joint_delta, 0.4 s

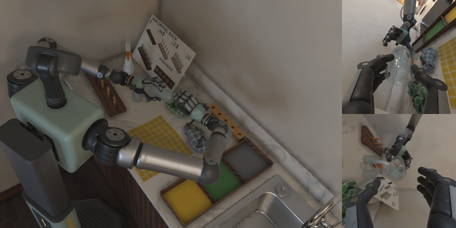R joints 72 68 -99 88 16 66 68, 555 -222 1140, 7 100 2, -17 -1 99, 84, tips 0 -52 145, 23 50 146, 0 50 147, -23 49 146. L joints 76 39 -104 106 15 10 98, 548 -108 1136, 23 -97 -3, -43 -7 -90, 51, tips 0 35 145, 23 -19 147, 0 -33 147, -23 -28 146. Torso joints 815. Base. Camera -400 -730 2320, 56 32 -76, 57 -82 8

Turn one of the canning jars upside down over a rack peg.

R483494510501513496506501t500500500i500500500m500500500r500500500 L499500500499500501501485t500487497i500507498m500506499r500508498 B500500500
